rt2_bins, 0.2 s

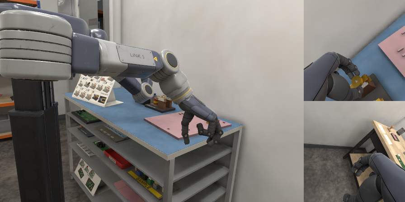R 492 -240 175, 1 0 -100, 100 0 1, 49, tips 15 14 125, 24 79 126, 6 78 125, -10 40 66, -21 40 60. L 459 624 112, 0 1 -100, -81 -59 -1, 23, tips 15 -29 125, 24 -66 126, 6 -66 125, -10 -40 66, -21 -39 59. Base. Camera 366 -797 428, -2 97 -25, 100 3 4

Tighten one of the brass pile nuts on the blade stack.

0 128 128 128 128 128 128 124 128 128 128 128 128 128 128 128 128 128 128 128 128 128 128 128 129 128 128 128 43 247 130 105 120 126 139 125 127 139 124 128 128 126 129 127 127 128 128 128
